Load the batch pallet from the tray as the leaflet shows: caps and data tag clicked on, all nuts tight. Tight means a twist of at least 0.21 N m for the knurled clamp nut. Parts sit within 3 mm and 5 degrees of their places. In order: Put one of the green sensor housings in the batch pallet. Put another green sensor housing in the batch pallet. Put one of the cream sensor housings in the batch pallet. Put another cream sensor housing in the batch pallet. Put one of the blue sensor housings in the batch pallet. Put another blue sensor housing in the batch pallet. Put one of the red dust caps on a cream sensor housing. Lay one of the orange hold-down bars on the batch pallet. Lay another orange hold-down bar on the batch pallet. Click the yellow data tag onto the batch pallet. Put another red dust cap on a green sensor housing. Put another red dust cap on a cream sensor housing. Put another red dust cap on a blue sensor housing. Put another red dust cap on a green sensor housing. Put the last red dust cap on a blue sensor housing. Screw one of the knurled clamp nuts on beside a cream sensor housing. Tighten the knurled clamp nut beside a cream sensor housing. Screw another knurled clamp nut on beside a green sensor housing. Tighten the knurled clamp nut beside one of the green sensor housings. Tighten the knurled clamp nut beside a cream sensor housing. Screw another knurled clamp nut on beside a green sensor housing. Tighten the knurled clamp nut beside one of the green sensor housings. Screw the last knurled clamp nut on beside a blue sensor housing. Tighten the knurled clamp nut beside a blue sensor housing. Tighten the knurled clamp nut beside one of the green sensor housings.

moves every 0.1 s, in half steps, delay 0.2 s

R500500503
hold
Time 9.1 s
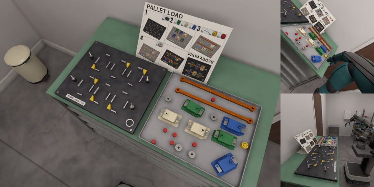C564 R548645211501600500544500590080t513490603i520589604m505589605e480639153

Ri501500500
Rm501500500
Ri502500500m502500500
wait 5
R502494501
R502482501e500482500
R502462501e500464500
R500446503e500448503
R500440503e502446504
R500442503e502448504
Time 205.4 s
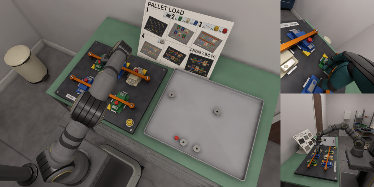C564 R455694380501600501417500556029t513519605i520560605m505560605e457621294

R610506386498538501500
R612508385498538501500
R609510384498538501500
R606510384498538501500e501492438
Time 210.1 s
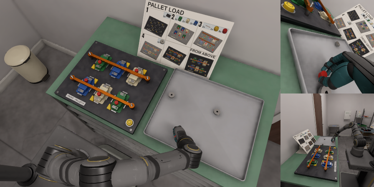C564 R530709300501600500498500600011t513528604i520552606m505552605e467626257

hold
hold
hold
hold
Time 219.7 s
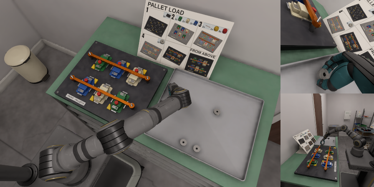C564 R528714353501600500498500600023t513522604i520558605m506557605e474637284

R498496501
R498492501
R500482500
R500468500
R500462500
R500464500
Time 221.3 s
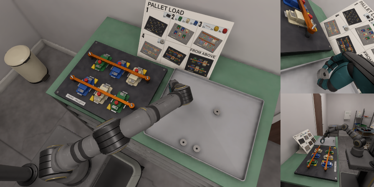C564 R528705354501600500498500600023t513522604i520558605m505557605e471632283

R397440565500526500500
R387444571500528500500
R393460567500526500500
R410478556500520500500
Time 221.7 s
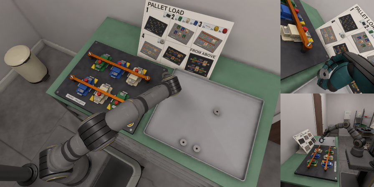C564 R514695362501600500510500599023t513522604i520558605m505557605e459620286

R439498538501514502500
R464510522501508502500
R485512510
R495508503500502500500
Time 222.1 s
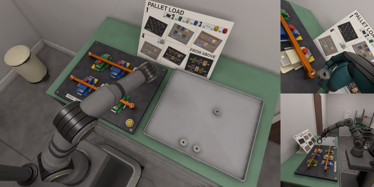C564 R499692371501600500522500598023t513522604i520558605m505557605e451615289

R500502500
hold
hold
R501502502
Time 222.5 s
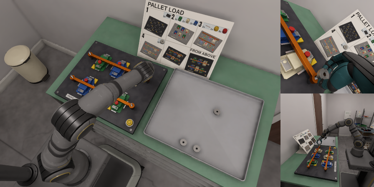C564 R498693372501600500523500597023t513522604i520558605m505557605e451615290

R502506503
R502510503
R503510501
R500512500
R499512498
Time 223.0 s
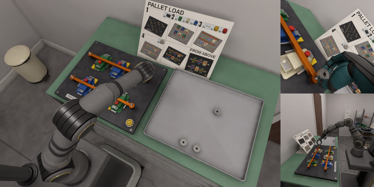C564 R498694373501600500523500597023t513522604i520558605m505557605e452616290

hold
hold
hold
hold
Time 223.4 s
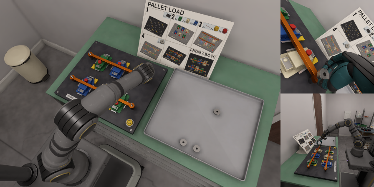C564 R498696372501600500523500597023t513522604i520558605m505557605e452616290

R503502501
R502506499
R502508499
R500508500t501510498i499494499m500495498
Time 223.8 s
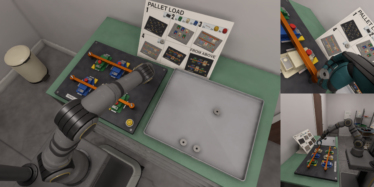C564 R498696372501600500523500597023t513522604i520558605m505557605e453616290

R500506500t500503500i500498500m500498500
R500504500t500499500i500501500m500501500
R499502491t500499500i500502500m500502500
R499502479t500499500i500502500m500502500
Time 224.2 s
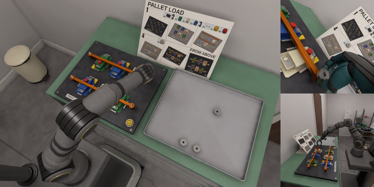C564 R498698372501600500523500597025t513520605i520558605m505557605e453616290

R516502466t500498500i500502500m500502500
R536502463t500496500i500502500m500502500
R546502502i499499499m500500499
R537502548i498493499m500500499
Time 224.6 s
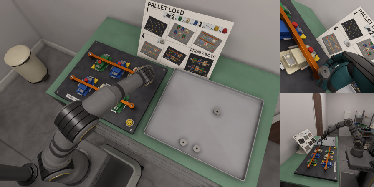C564 R500698369501600500523500597035t513518604i522570606m505563606e454616288

R498500560i498493499
R461502539t500499500i499498500m500501500
R440500521t500499500
R435500517
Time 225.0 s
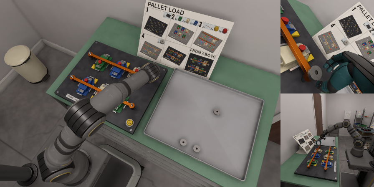C564 R503698375501600499523500597035t510515604i520562605m505563605e455619293

R441498485t508503500
R459498446t509509500i501500500
R503500437t503505500
R539500461t500501500i500501500
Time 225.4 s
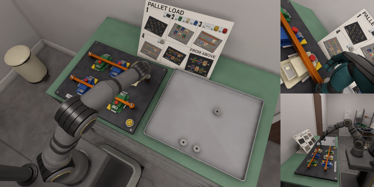C564 R493698373501600500523500597036t513514604i520563605m505564605e451615290

R564502478
R573502478t499499500m498493499
R561500511m498490499
R542500552i498490500
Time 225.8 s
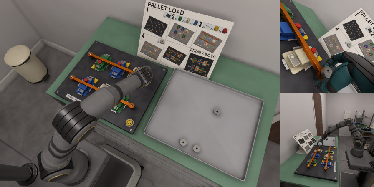C564 R500698369501600500523500597041t514515604i522572605m506567606e454616287

R499500562t499500500m500499500
R462500538i500498500m500501500
R440498521i500501500
R433498518
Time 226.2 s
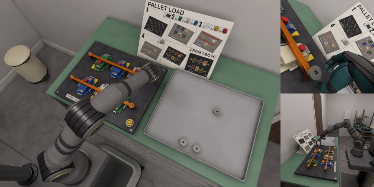C564 R503698375500600499523500597035t510515604i520562605m505563605e456620293

R439498486t507503500
R459498446t508509500
R503500437t503505500
R539500461t500501500
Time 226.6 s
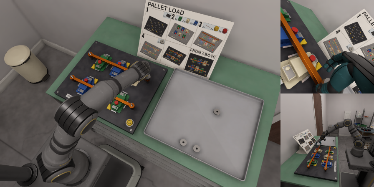C564 R492698374501600500523500597037t513514604i520564605m505563605e451615290

R563502479
R573502478
R561502511m499490498
R542502552i498491500m500494499
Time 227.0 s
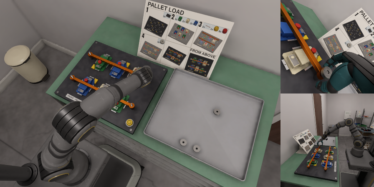C564 R499698369501600500522500597041t513515604i522571605m505567606e454616287

R499500562i499492500m500499500
R463502540i500498500m500501501
R440500521
R435498517i500501500m500501500
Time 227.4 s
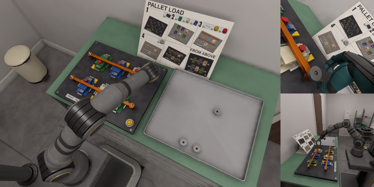C564 R503698376500600499523500597036t510514604i520562605m505562605e456620293

R442498487t507505501i500501500
R463498445t508510501
R503500437t503505500
R539500461t500501500
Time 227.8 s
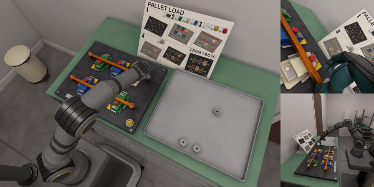C564 R493698374501600500523500597036t513514605i520563605m505563605e451615291

R562502478
R573504478m498493499
R561502511t499499500m498491499
R546502554i498491500
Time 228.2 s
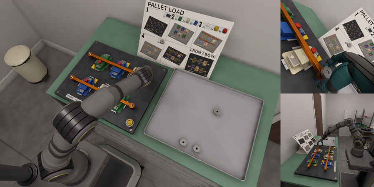C564 R500698369501600500523500597041t514516605i522571606m505567606e454616287

R523500566i499493500m500499500
R509502541i500498500m501501500
hold
Ri500501500
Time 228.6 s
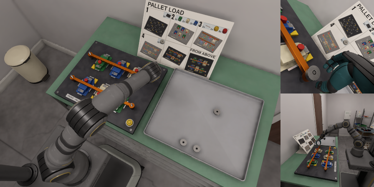C564 R505699376500600499523500597035t513515605i520562606m505562605e457622294

hold
R497500499
R476500496
R453500497
R435498510
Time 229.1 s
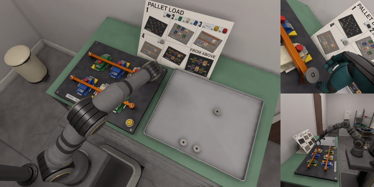C564 R505699376501600500523500597035t513515605i520563606m506563605e457621294

R431498518t503500500
R439498486t508503500
R460500445t509510500
R503500437t503505500
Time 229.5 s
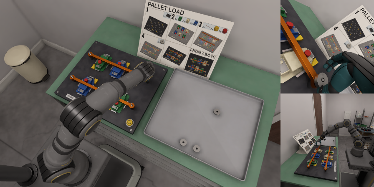C564 R495699377501600500523500597043t509508605i520563606m506563605e452617293

R539498461t500501500
R563500479
R572502479t499499500m498494499
R561502511t499500500m498491499
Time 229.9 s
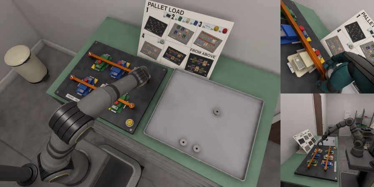C564 R495698370501600500522500597039t514515605i520563606m508571606e453615288

R540502553i498491499m499493499
R499500562i499492499m500499500
R462502538i500498500m500501500
R442500520i500501500
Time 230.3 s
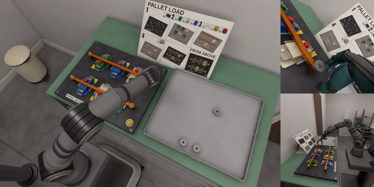C564 R504699373500600500523500597035t513515605i520564605m505562605e457620293

R435500517
R442498487t507504500
R460498447t508509500
R501498438t503505500
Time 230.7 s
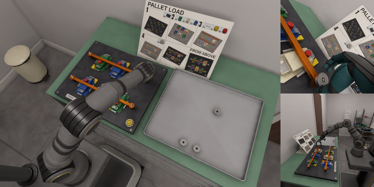C564 R495699377501600500523500597042t510509605i520563605m505563605e452617293

R538498462t500501500
R563502479
R573504478
R561502511m498491498
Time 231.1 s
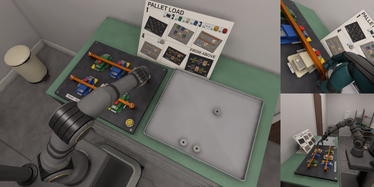C564 R495698370501600500522500597038t514516604i520564605m507570606e453615288

R542502552t499500500i498492500m499494499
R498502560i499492500m500499500
R462502538i500498500
R442500520m500501500
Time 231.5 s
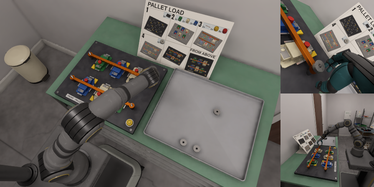C564 R504699373500600500523500597035t513515604i520564605m505562605e457620292

R435500517t503501500i500501500m500501500
R442500487t508504500
R461500446t508509500
R504500439t503505500
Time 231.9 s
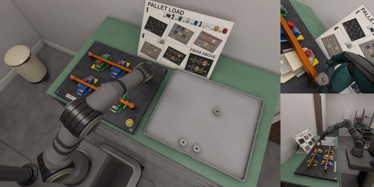C564 R495699377501600500523500597042t509509604i520563605m505563605e452617293

R538498462t500501500
R563500479t499500500
R572502479m498494499
R561500511m498491499
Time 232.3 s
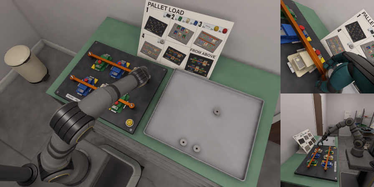C564 R495699370501600500522500597039t514516604i520563605m507570606e453615288

R540500553i498492499
R501500561i499493499m500499500
R462500538i500498500
R442498520t499500500m501501500
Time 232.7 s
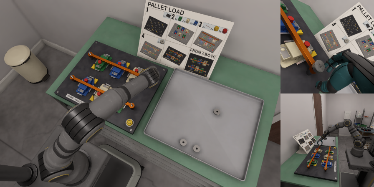C564 R504699373500600500523500597035t513515604i520564605m505562605e457621292

R433498518i500501500
R440498488t507504500i500501500m500501500
R461498449t508510500
R504500439t503506500
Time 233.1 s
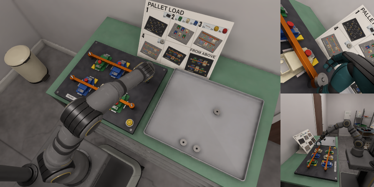C564 R496699377501600500523500597043t509508604i520563605m506563605e452617293

R539500461t500501500
R562502478
R571502477m499494499
R561502511m499491499
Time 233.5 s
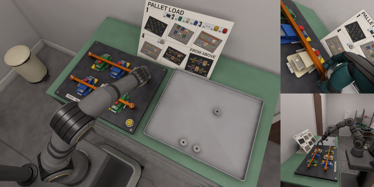C564 R495699370501600500523500597038t513516604i520564605m507570606e453616288

R544500555i498492500
R523502566i499493500m500499500
Ri500498500m500501500
R503500512m500502500
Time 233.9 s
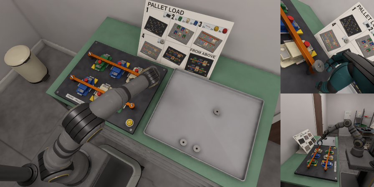C564 R505699373500600500523500597035t513515604i520564605m505562605e458621293

Ri500501500
hold
hold
hold
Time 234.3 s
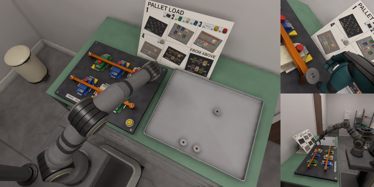C564 R505699377500600500523500597036t513515604i520563605m506564605e458622294

R506486487500504500500
R513474468500510500500
R527470431500520500500
R539478397500528500500t500498500i500502500m500502500
R549488372500534500500
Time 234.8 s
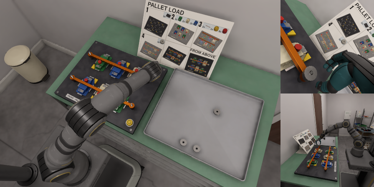C564 R507696372501600500528500596036t513515604i520563605m506564605e456619291

R551496364498536501500
R553502363498538501500
R553506363498538501500
R552510361500536500500
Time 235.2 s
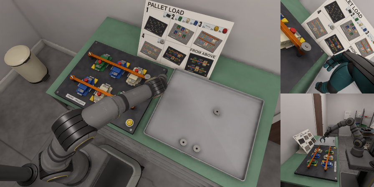C564 R516695349501600500548500588039t513514604i520565605m506566605e452613281

R552514361500536500500
R554516360498536501500
R554516360498538501500
R554518360498536501500
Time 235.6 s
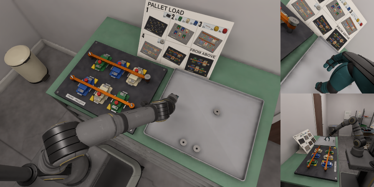C564 R525697325500600500566500575039t513513604i520565605m506566605e450610273

R549522363500536500500
R543528381500532500500
R535530405499528498500
R524530440497518499500
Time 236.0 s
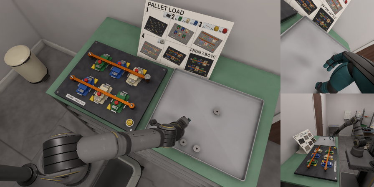C564 R533700301500600500580500560039t513513604i520565605m506566605e451611266

R512528466497510499500
R506518487
R502510496500502500500
hold
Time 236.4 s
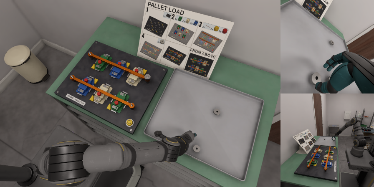C564 R536705293500600499585500553039t513513604i520565605m506566605e454613264

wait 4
R499500503
hold
hold
R500516504
R500532504
